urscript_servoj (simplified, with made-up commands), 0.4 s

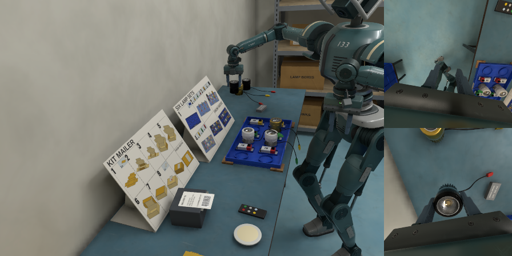R joints 76 89 -89 91 -91 77 -59, 367 -552 932, 0 0 -100, -87 50 0, 58. L joints 71 85 -59 132 -83 100 92, 310 335 1058, 0 0 -100, 70 -71 0, 39. Torso joints 439. Base. Camera 968 1135 1605, -16 -87 -47, -97 23 -10
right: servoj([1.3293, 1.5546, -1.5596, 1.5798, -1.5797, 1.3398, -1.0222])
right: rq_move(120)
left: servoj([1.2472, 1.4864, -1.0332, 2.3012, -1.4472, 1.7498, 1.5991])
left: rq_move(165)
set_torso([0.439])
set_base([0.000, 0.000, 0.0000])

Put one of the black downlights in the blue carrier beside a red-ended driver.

right: servoj([1.3968, 1.7133, -1.4358, 1.8122, -1.5524, 1.5300, -0.9487])
right: rq_move(131)
left: servoj([1.2471, 1.4872, -1.0331, 2.3015, -1.4472, 1.7491, 1.5985])
set_base([0.000, 0.000, -0.0003])
